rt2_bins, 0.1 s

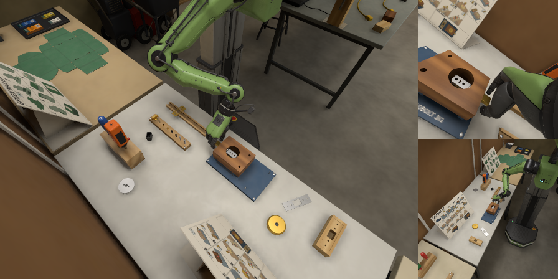R 231 -419 66, 2 -2 -100, 2 -100 2, 19, tips 15 24 124, 15 70 126, 6 44 74, -10 40 66. Base. Camera 513 -789 806, -36 41 -84, 74 67 1

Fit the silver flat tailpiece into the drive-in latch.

0 128 128 134 128 128 128 207 128 128 128 128 128 128 128 128 128 128 128 128 128 128 128
